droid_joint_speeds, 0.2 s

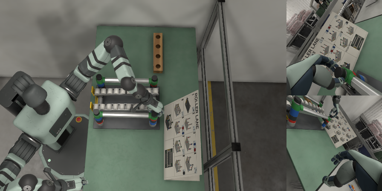R joints 155 63 69 125 67 -32 -60, 381 -198 237, -1 -1 -100, 70 71 -1, 46, tips 12 10 104, 20 68 105, 6 68 105, -8 34 56. L joints 152 48 49 109 70 -6 -26, 505 294 201, -1 0 -100, -98 -18 0, 28, tips 14 -18 104, 20 -59 106, 5 -57 105, -8 -36 47. Torso joints 655. Base. Camera 686 -168 1656, -18 33 -93, 86 52 2

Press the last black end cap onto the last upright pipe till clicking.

[0.00, 0.00, 0.00, 0.00, 0.00, 0.00, -0.01, 0.43, 0.000, 0.000, 0.000, 0.000, 0.000, 0.000, 0.000, 0.000, 0.000, 0.000, 0.000, 0.000, 0.10, -0.26, 0.08, -0.25, 0.10, -0.23, 0.02, 0.48, -0.001, 0.045, 0.000, -0.001, -0.040, 0.000, 0.000, -0.044, 0.000, 0.000, 0.001, 0.017, 0.000, 0.000, 0.000, 0.00]
